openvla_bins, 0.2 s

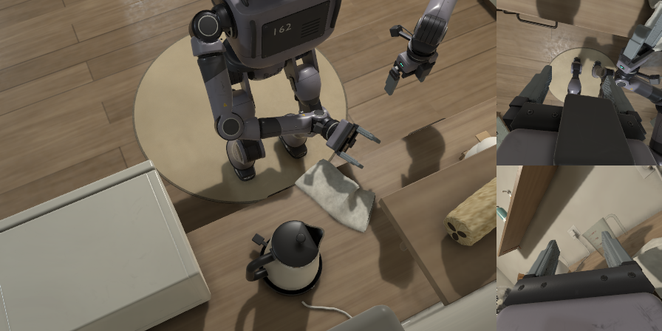R 344 -39 1317, 58 49 -66, -53 83 16, 76. L 441 -233 1275, 2 44 90, -91 39 -17, 94. Camera 2121, -2 -44 -90

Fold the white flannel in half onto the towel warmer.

107 108 151 146 172 137 206 128 128 128 128 128 128 255
